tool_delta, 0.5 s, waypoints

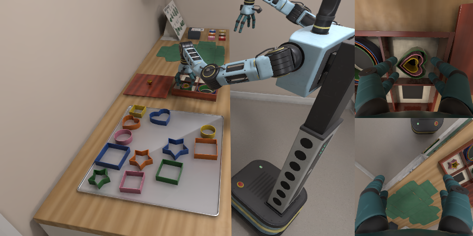R 414 428 1422, 0 100 0, -78 0 -63, 112, tips 19 -66 131, 19 66 131, -19 66 131, -19 -66 131. L 45 682 1184, 0 100 0, -97 0 26, 64, tips 19 40 131, 19 -40 131, -19 -40 131, -19 40 131. Base. Camera 1589, 0 63 78, 100 0 0

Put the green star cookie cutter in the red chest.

R500500500 L500500461501501501501t500500500i500500500r500500500 B500500500
